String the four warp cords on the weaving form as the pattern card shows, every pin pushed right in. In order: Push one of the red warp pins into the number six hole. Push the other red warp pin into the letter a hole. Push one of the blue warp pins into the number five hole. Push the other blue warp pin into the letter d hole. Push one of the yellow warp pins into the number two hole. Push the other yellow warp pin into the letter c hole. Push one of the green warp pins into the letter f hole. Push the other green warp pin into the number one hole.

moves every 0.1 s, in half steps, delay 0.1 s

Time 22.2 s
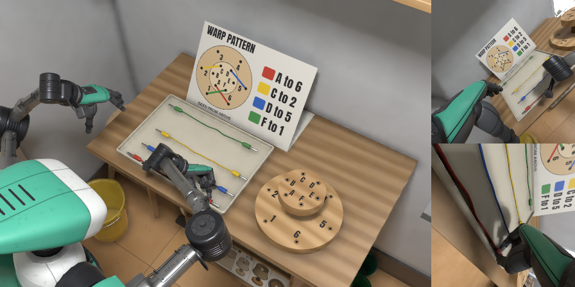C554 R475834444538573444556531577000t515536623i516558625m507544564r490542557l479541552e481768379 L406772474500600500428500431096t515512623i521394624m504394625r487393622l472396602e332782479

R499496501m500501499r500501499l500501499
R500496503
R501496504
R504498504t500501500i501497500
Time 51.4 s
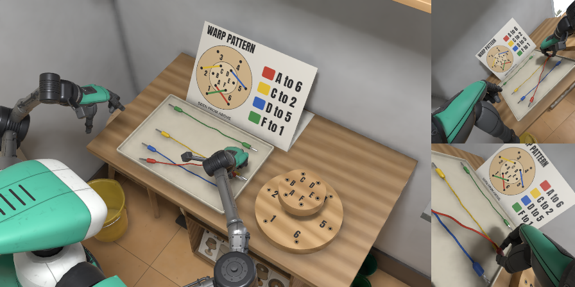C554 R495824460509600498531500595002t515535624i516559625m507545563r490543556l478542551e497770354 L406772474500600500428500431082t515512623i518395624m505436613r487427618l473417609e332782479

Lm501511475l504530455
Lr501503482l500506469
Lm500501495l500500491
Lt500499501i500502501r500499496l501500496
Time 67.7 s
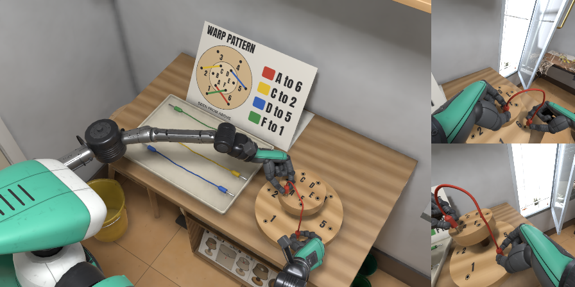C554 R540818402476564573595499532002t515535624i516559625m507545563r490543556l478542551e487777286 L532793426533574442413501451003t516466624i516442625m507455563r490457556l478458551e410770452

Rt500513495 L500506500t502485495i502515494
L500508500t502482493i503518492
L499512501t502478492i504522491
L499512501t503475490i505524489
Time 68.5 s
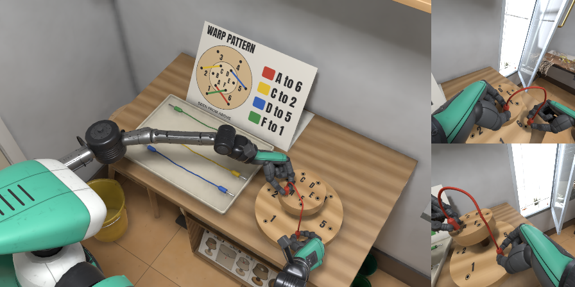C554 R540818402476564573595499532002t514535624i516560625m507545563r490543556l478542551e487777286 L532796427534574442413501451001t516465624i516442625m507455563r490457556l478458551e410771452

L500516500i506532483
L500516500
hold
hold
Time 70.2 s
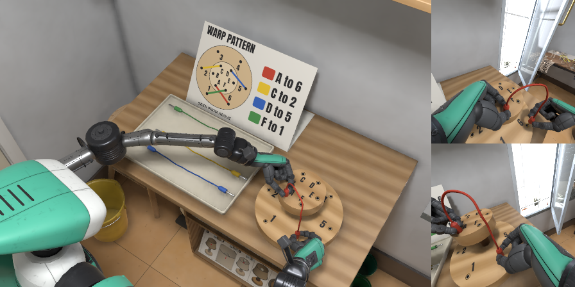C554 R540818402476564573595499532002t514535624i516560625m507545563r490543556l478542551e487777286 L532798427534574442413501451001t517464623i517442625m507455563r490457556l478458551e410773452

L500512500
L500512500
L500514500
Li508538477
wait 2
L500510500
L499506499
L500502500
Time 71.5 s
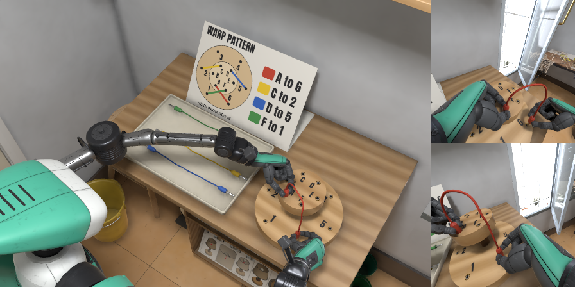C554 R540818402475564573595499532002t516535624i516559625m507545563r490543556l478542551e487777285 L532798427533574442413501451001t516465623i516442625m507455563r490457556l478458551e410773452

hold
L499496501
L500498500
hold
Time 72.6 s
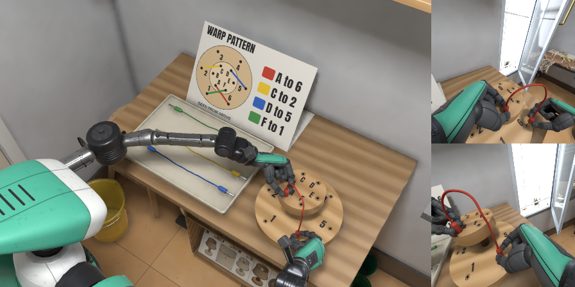C554 R540818402476564573595499532002t516535624i516559625m507545563r490543556l478542551e487777286 L532798427533574442413501451004t515467624i516441626m507455563r490457556l478458551e410773452

Lt501501500i500498500
Lt500506500i499493500m500500502r500501502l500501501
Lt500510500i499491500m500503504r500503503l500500503
Lt500508500m500500505r500502506l500501503
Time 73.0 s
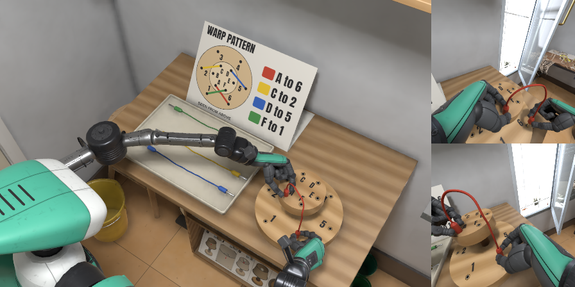C554 R540818402476564573595499532002t516535624i516559625m507545563r490543556l478542551e487777286 L532798427533574442413501451011t515471624i515435626m507455564r490458557l478459552e410772452

Lm500502505r500501504l501502506
Lm500500507
Rt501512496 Lr500500502l501501504
Lr500500502
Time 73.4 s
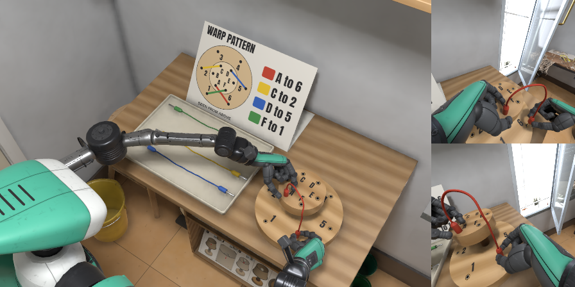C554 R540818402476564573595499532002t516535624i516559625m507545563r490543556l478542551e487777286 L532798427533574442413501451019t515477624i515429626m507457572r490460562l479461558e410773452

Lm499499502r500500502
Lr500500502
Lr500500502
Lr500500502
L499498501
L496492504
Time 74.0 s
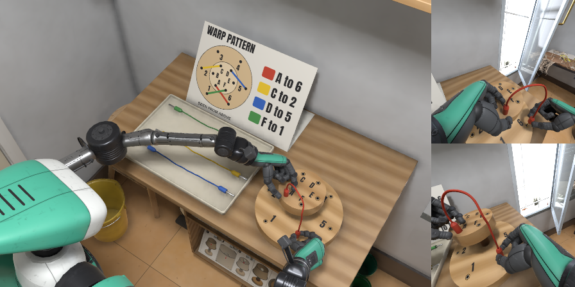C554 R540818402476564573595499532002t516535624i516559625m507545563r490543556l478542551e487777286 L532798427533574442413501451019t515477624i515429626m506456574r490460566l479461559e410773452

L493486507
L489480512
L488476516e491484514
L489472518
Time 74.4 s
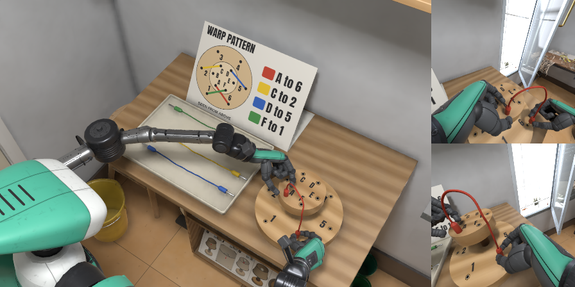C554 R540818402476564573595499532002t516535624i516559625m507545563r490543556l478542551e487777286 L530795429533574442413501451019t515477624i515429626m506456574r490460566l479461559e409772453

L491472517
L494476514
L494484511
L497492506
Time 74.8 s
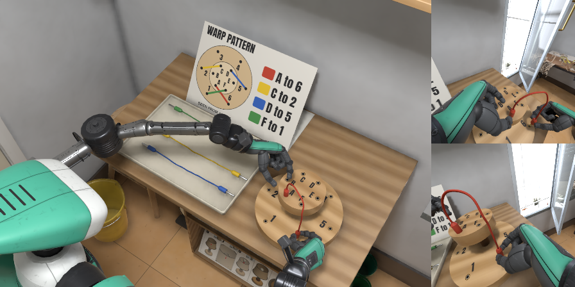C554 R540818402476564573595499532002t516535624i516559625m507545563r490543556l478542551e487777285 L529790432533574442413501451019t515477624i515429626m506456574r490460566l479461559e407769455

hold
hold
R500500500
R501502501t500515495i502485495
R501506501
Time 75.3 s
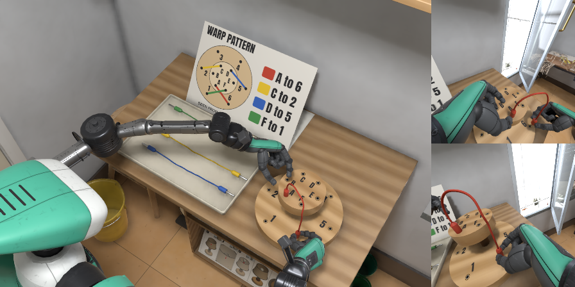C554 R540818402476564573595499532002t515535624i516559625m507545563r490543556l478542551e487777286 L528789432533574442413501451019t515477624i515429626m506456574r490460566l479461559e407769456

R501508499t501515495
R501508499i503484494
R500508500
R500510500
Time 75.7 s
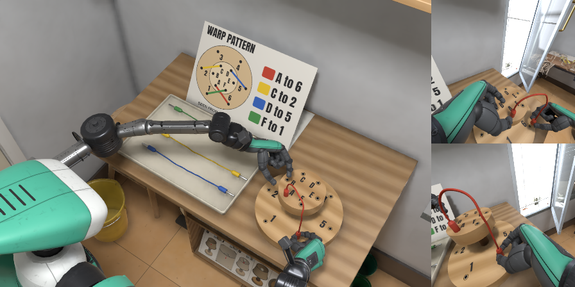C554 R540819402475564573595499532002t514535624i516559625m507545563r490543556l478542551e487777286 L528789432533574442413501451019t515477624i515429626m506456574r490460566l479461559e407769456

R499510499
R499508499
R500506500
R500506500
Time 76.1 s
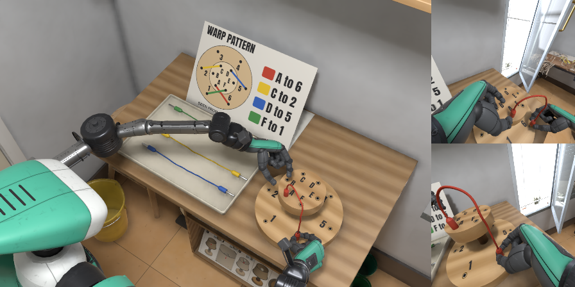C554 R540822402475564573595499532002t515535624i516559625m507545563r490543556l478542551e487778286 L528789432533574442413501451019t515477624i515429626m506456574r490460566l479461559e407769456

R500506500
hold
hold
Rt502519493i503481493
Rt502522492i503478491
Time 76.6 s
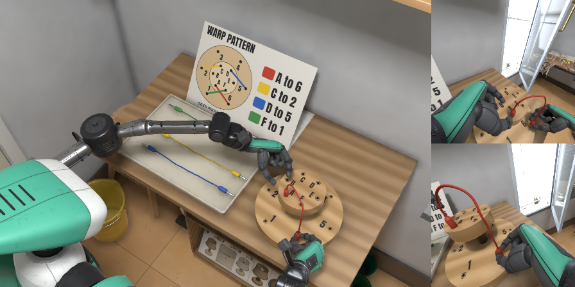C554 R540822402476564573595499532002t515535624i516559625m507545563r490543556l478542551e487778286 L528789432533574442413501451019t515477624i515429626m506456574r490460566l479461559e407769456

Rt504528487i505472486
R500502500t504534482i506466481
R497506500t505538479i508463478
R497508500
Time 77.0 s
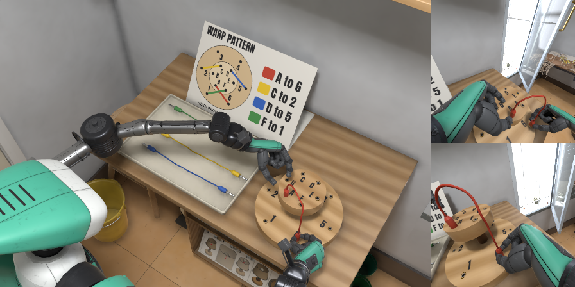C554 R540822402476564573595499532001t515536624i516559625m507545563r490543556l478542551e487778286 L528789432533574442413501451019t515477624i515429626m506456574r490460566l479461559e407769456

R499512499t505537480
R500512500
R500512500
R499514501
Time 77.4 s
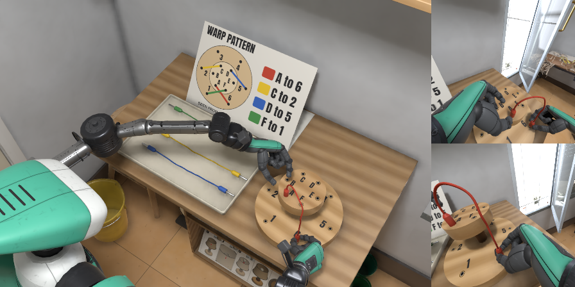C554 R540824402476564573595499532000t515537623i516559625m507545563r490543556l478542551e487778286 L528789432533574442413501451019t515477624i515429626m506456574r490460566l479461559e407769456

R499516501
R500518503
R500520503
R500520503
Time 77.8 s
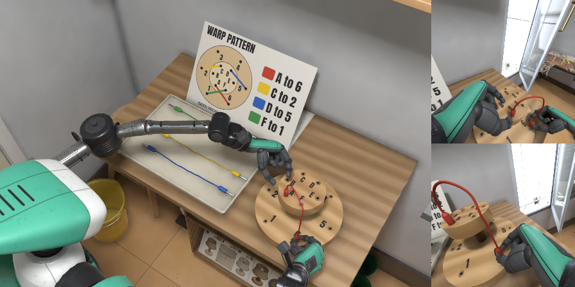C554 R540825402476564573595499532000t516537624i516559625m507545563r490543556l478542551e487778287 L528789432533574442413501451019t515477624i515429626m506456574r490460566l479461559e407769456

R500520500
R500520500
R501518501
hold
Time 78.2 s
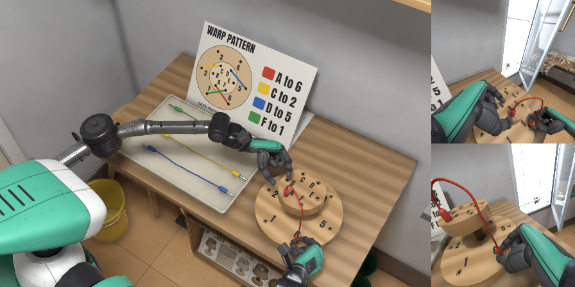C554 R540827402476563573595499532000t516537624i516559625m507545563r490543556l478542551e488779287 L528789432533574442413501451019t515477624i515429626m506456574r490460566l479461559e407769456

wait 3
R500516500
R499518501
R500518503
hold
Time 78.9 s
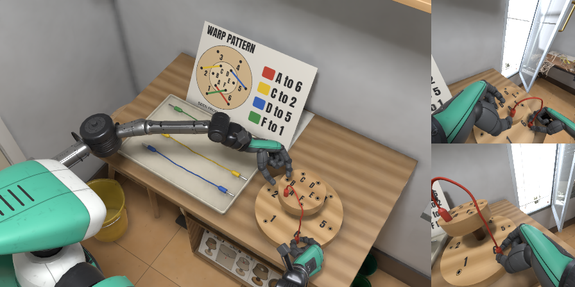C554 R540827402476563574595498532000t516537624i516559625m507545563r490543556l478542551e488779287 L528789432533574442413501451019t515477624i515429626m506456574r490460566l479461559e407769456

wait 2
R500514503
R498510504
R498506504
R498500504
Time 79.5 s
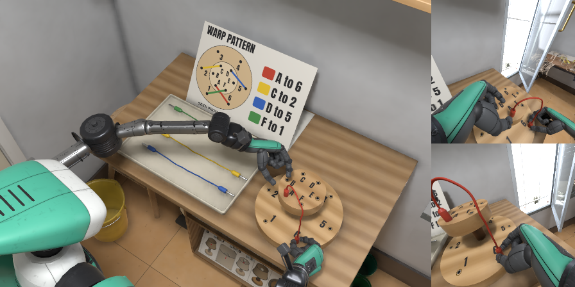C554 R540827402476563573595499532000t516536624i516559625m507545563r490543556l478542551e488779287 L528789432533574442413501451019t515477624i515429626m506456574r490460566l479461559e407769456

R498496504
R498494504
hold
hold
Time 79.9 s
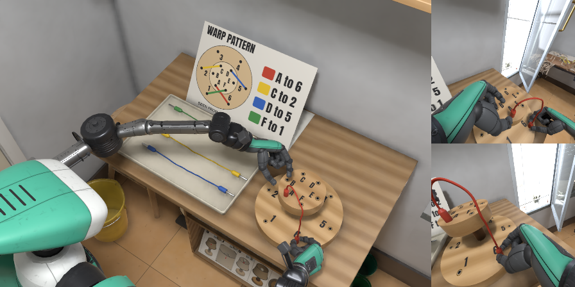C554 R540827402476564573595500532000t515536624i516559625m507545563r490543556l478542551e488779287 L528789432533574442413501451019t515477624i515429626m506456574r490460566l479461559e407769456

Rt503520492i504479491
Rt501500500i500499500
Rt500499500i499501500
Rt500499500i498501500
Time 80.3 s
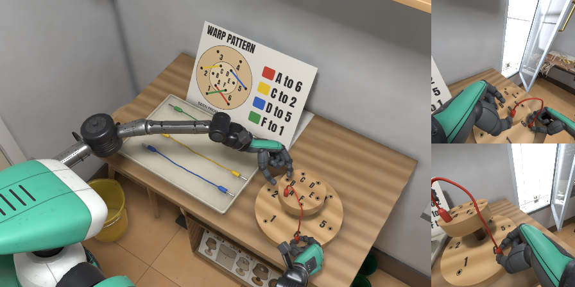C554 R540827402476564573595500532003t515535624i517560626m507545563r490543556l478542551e488779287 L529789432533574442413501451019t515477624i515429626m506456574r490460566l479461559e407768456

R499496501t500499499i499501499
Rt501498499i500502499
Rt501491500i499509500m500498503r500499504l500498503
R500500500t501489501i500510500m500499503
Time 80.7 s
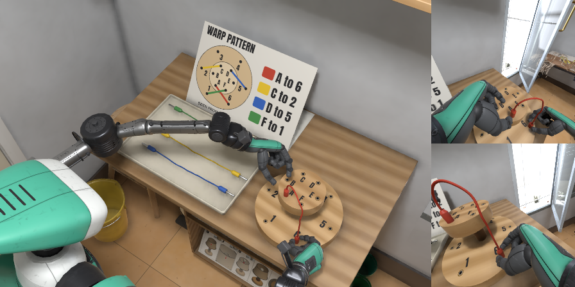C554 R540826402475564573595499532007t515532623i516563625m507545563r490543556l478542551e488779287 L528789432533574442413501451019t515477624i515429626m506456574r490460566l479461559e407768456

Rt500493501i499506500m500499507r500497504l501498506
Rm500499507r500499505l500500504
Rm500500506r500499505l500500502
Rm500500502r500500504l500500502
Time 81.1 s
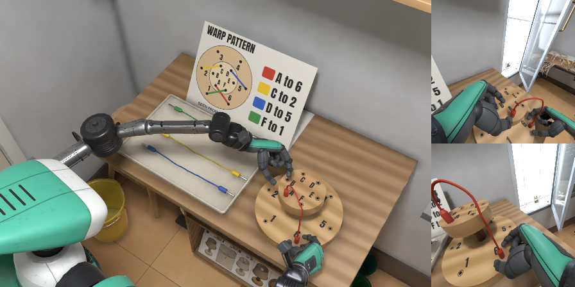C554 R540826402476564573595499532018t515523624i515571625m507543571r490540563l478540557e488779287 L528789432533574442413501451019t515477624i515429626m506456574r490460566l479461559e407769456

Rm500500502
Rm500500502
Rr500500501l501500501
R500498497
R502492490l500500501
R505486485
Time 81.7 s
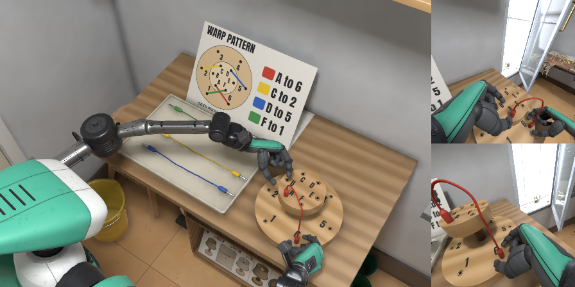C554 R540826402476564573595499532019t515523624i515571625m507543574r490540566l479540559e488779287 L528789432533574442413501451019t515477624i515429626m506456574r490460566l479461559e407769456

R507478478
R508474474
R510472475
R508476479
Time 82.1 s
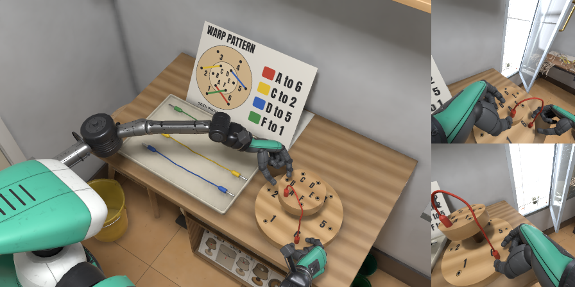C554 R542822398476564573595499532019t515523624i515571625m507543574r490540566l478540559e486777284 L528789432533574442413501451019t515477624i515429626m506456574r490460566l479461559e407769456

R505482482
R502488487
hold
hold
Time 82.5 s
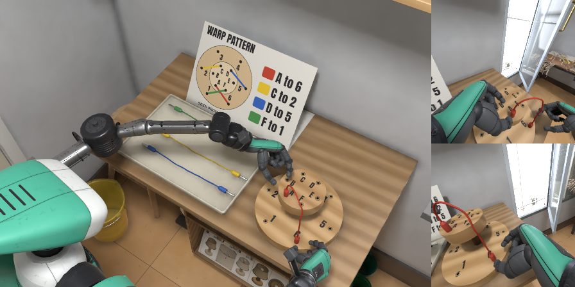C554 R543818394476564573595499532019t515523624i515571625m507543574r490540566l478540559e484776282 L528789432533574442413501451019t515477624i515429626m506456574r490460566l479461559e407769456

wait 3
R500500500
hold
hold
R490494492499498499500t500503500i500498500 L488494505501500501500t500499500i500503499
R481488482494498497500t500507499i501494499m500500499r500500498l501500499 L475486511503498503500t501495499i501508498m500500499r500500499l500500499
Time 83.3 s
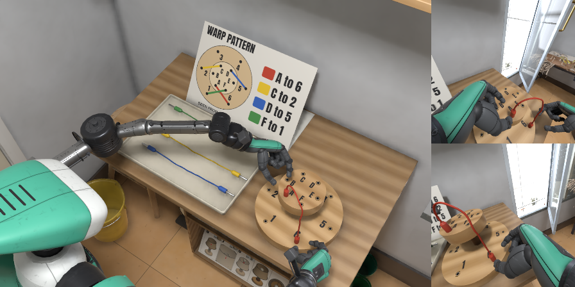C554 R543818394475564573595499532018t515523624i515571625m507543574r490540566l478540559e484776282 L528789432533574442413501451019t515477624i515429626m506456574r490460566l479461559e407769456

R470480473493498495500t500502500i500498500m499501500r499500500l501500500 L459474521504498504500t500499500i500502500m501500500r500501500l500500501
R461474468490496492500t500499500i500501500r500500501e469494466 L445468525507498505500t500495499i500506499m500500499r500500499l500500499
R454472466488494492500i500502501r500500501 L435464529507496505500t499501501i499497501m500500501r500500501l500500501e447470543
R452470471485492492500m500500501e466494469 L426468532507496507500t500498500i500502500m499500500r500499500l501500500
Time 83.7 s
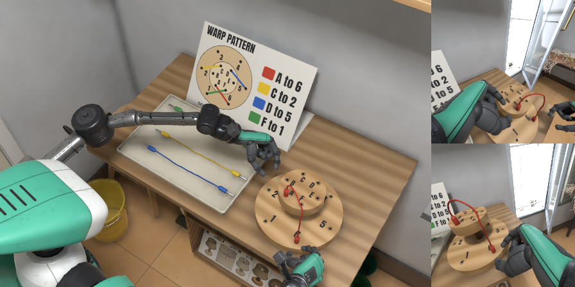C554 R536815388477569568594497535015t515526624i515569625m506544574r490540566l479540559e479774277 L519784437532578446414500450012t515473623i515435625m506457573r490460565l479461559e401766462

R453464481485490489500i500499500 L422470536510496508500t500501501i500497501m500500501l500500501e436468539
R454476491483490491500 L419494538509494510500t500501500i500499500
R456472505482490489500 L419490538509494510500t500501500
R451478514479490489500 L416496535511494512500
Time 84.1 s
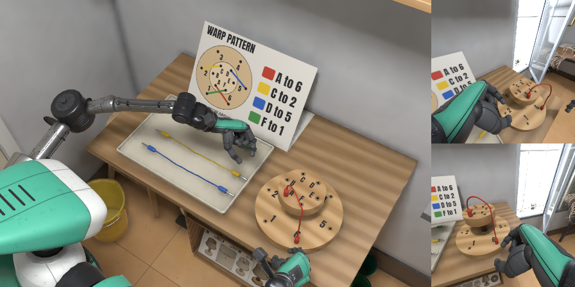C554 R527809384478578559591495541016t515525624i515569625m506543574r490540566l479540559e473772271 L502780445530582452416499446015t515474624i515433625m506457574r490459566l479461560e387760471

R444476524481492488500t500505499i500495499m500500499r500500499 L418498534514494512500t500499500e435480524
R437474532481492488500t500501500i500499500m501500500r500500499 L419500535514494512500i500501500
R433476542481490488500t500506499i500494499m500500499 L419502535512494513500t500496499i500505499m500500499l500500499
R432480547481490488500t500499501i500500501m500500501r500500501 L417500537512494513500t500499500i500501500m500499500l501500500
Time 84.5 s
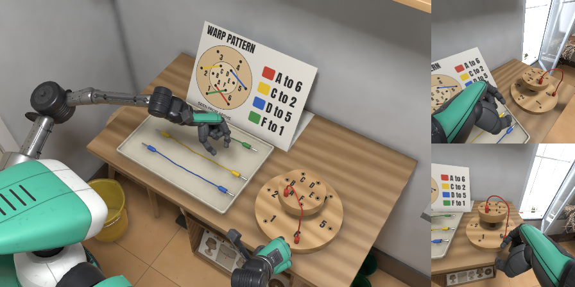C554 R515804389483587545588493547012t515528624i516566625m507543574r490540566l479540559e475772273 L485780453526588461419498441014t515474624i515433625m506457574r490459566l479461560e373757477

R435484548479490489500t500504499i500496499m499500500r500501500 L416500535514494512500t500495499i500505499m500500499l500500499
R438484545479490489500t500498501i500502501m500500501r500500501 L415502534512494511500t500501501i500499501m500500501l501500500e433492509
R442488544481490488500 L416502532511492512500t500498500i500502500m500501500
R444490545481490488500t500498500i500501500 L415500531512492513500t501493499i501508498m500500497r500500497l500500498
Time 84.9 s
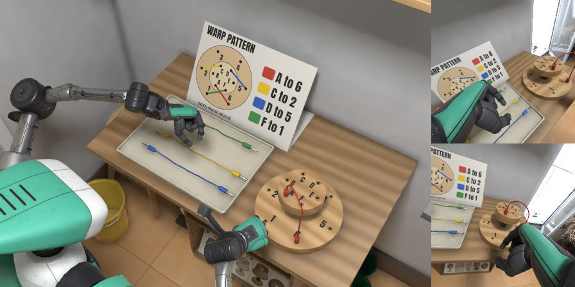C554 R501801398488594531584493554010t515529624i516565625m506543574r490540566l479540559e485773283 L467780460521593471423498437010t515471624i515435625m506457574r490459566l479461559e359756479

R447496543481490488500i499500500e547496579 L413502532514494512500t500501500i500499500m500499500r500501500l499500500
R448498541481490488500 L413502535514494512500i499496501m500500501l500500501
R450498540481492488500 L413506535512494513500m500500502r500500502e434506495
R450498540481492488500t500500501 L413510532512494513500
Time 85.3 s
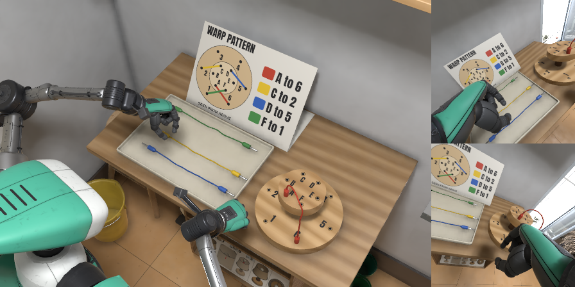C554 R491800406495598517579494561012t515528624i515566626m506543575r490540567l479540559e495773300 L449781468515597481426498432010t515471624i515435625m506456574r490460566l479461559e344757480

R451500541481490488500 L414512529514492512500
R451506541479490489500 L414514527511492512500
R454504544481490488500 L414512527512494511500
R455506546481492488500 L412516525512494511500
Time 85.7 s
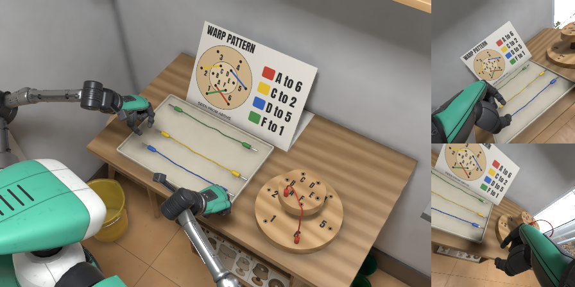C554 R481801415503600502574496567012t515528625i515566626m506543575r490540567l479540559e500770320 L430784474508599490430499428012t515472624i515435626m506456574r490460566l479461560e330760477

R457506539482492489500 L419514524511494512500
R462504532486492491500 L431510522509494510500
R472504525490494492500 L448506517507496507500
R481504517493496495500r500500499 L464506511505496506500
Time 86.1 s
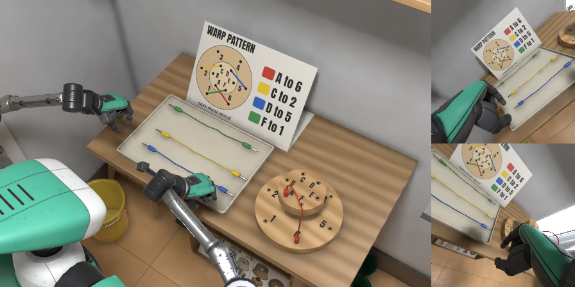C554 R472802422511599491570499571012t515528625i515566626m506543575r490540567l479540559e500767339 L414787480502600498434500425012t515472624i515435626m506456574r490460566l479461560e317765473

R490502509496498498500 L481504506
hold
hold
R501500499
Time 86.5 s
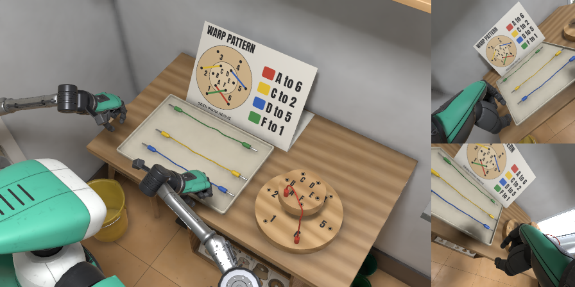C554 R471802424513598488569500572012t515528625i515566626m506543575r490540566l479540559e499766344 L410787481500600500435500424012t515472624i515435626m506456574r490460566l479461560e313766471

hold
hold
B502500500
B508499500
B516499500
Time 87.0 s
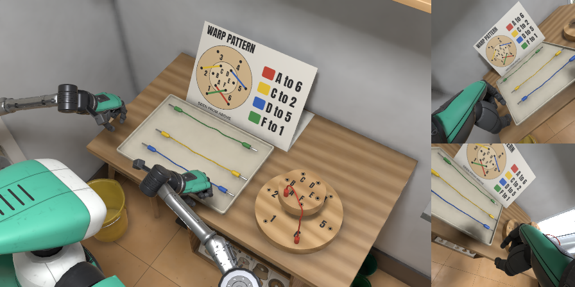C554 R471802424513599488569500572012t515528625i515566626m506543575r490540566l479540559e499767344 L410787481500600500435500424012t515472624i515435626m506456574r490460566l479461560e313766471

B524498500
B530498500
B533498500
B534498500
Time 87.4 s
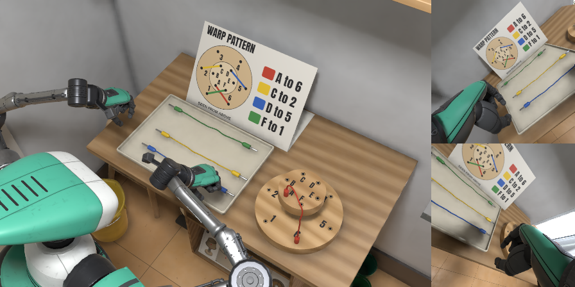C554 R478802430513599488569500572012t515528625i515566626m506543575r490540566l479540559e506767350 L418787487500600500435500424012t515472624i515435626m506456574r490460566l479461560e321766477

B534497500
B530498500
B524498500
B517499500
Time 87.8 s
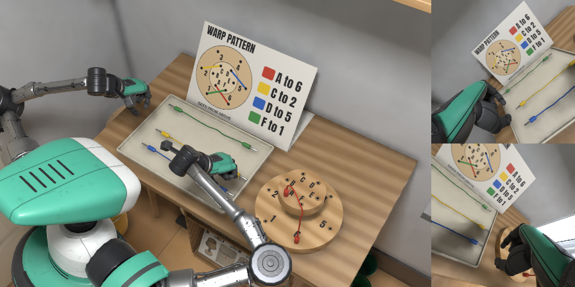C554 R489803439512599488569500572012t515528625i515566626m506543575r490540566l479540559e517766359 L429787496500600500435500424012t515472624i515435626m506456574r490460566l479461560e331766486

B509499500
hold
hold
hold
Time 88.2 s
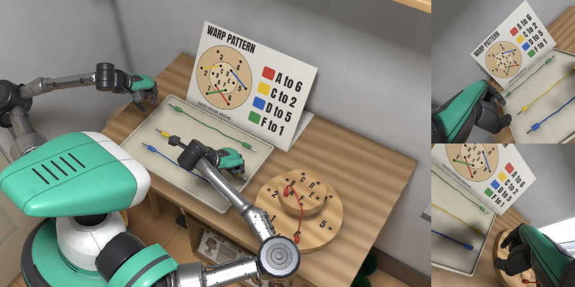C554 R493803442512599488569500572012t515528625i515566626m506543575r490540566l479540559e521767362 L432788499500600500435500424012t515472624i515435626m506456574r490460566l479461560e335766489

hold
R498512507496498496500
R492522510491496490500
R488536514488494484500e488488540
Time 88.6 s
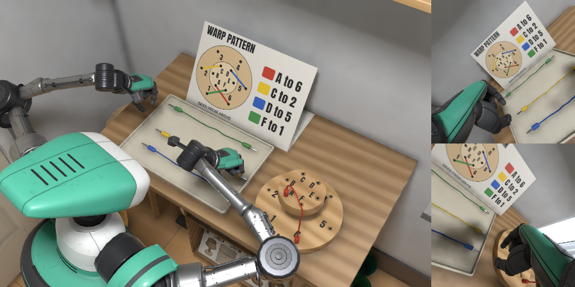C554 R492803442514598487569500572012t515528625i515566626m506543575r490540566l479540559e520767363 L432787499500600500435500424012t515472624i515435626m506456574r490460566l479461560e335766489

R485546516484492479500e482476549
R485550519481492476500e476472557
R485548519481492476500e470470559
R483552520483492478500e466474563
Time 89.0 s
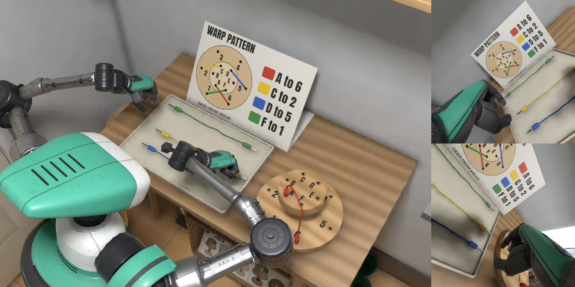C554 R490812445528593477565499576012t515528625i515566626m506543575r490540566l479540559e517763373 L432787499500600500435500424012t515472624i515435626m506456574r490460566l479461560e335766489

R486552523483492478500e460476566
R486554523481492479500e455482567
R486548521483492478500e450484564
R486540515485494481500
